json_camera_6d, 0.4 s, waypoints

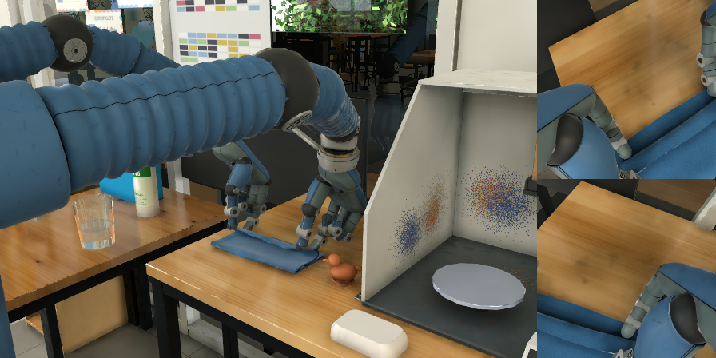R 100 150 1276, -44 89 11, 63 21 75, 11, tips 27 48 198, 28 101 200, 11 69 118, -19 65 106. L -72 113 1406, -19 97 -15, -65 -23 -72, 11, tips 27 -49 198, 28 -102 200, 11 -70 120, -19 -65 106. Camera 585, -3 -95 -31
{"right": {"position": [0.100, 0.150, 1.276], "rotation": [-0.644, -0.397, 0.654, 0.628, 0.215, 0.748], "gripper": 0.011, "thumb": [0.027, 0.048, 0.198], "index": [0.028, 0.101, 0.200], "middle": [0.011, 0.069, 0.118], "ring": [-0.019, 0.065, 0.106]}, "left": {"position": [-0.072, 0.113, 1.406], "rotation": [0.733, 0.038, -0.679, -0.654, -0.234, -0.720], "gripper": 0.011, "thumb": [0.027, -0.049, 0.198], "index": [0.028, -0.102, 0.200], "middle": [0.011, -0.070, 0.120], "ring": [-0.019, -0.065, 0.106]}}

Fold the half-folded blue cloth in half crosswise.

{"right": {"position": [0.105, 0.118, 1.274], "rotation": [-0.635, -0.373, 0.676, 0.670, 0.169, 0.723], "gripper": 0.028, "thumb": [0.027, 0.037, 0.198], "index": [0.028, 0.113, 0.200], "middle": [0.011, 0.070, 0.119], "ring": [-0.019, 0.065, 0.106]}, "left": {"position": [-0.062, 0.087, 1.411], "rotation": [0.726, 0.036, -0.687, -0.672, -0.177, -0.719], "gripper": 0.028, "thumb": [0.027, -0.037, 0.198], "index": [0.027, -0.112, 0.200], "middle": [0.011, -0.070, 0.120], "ring": [-0.019, -0.065, 0.106]}}
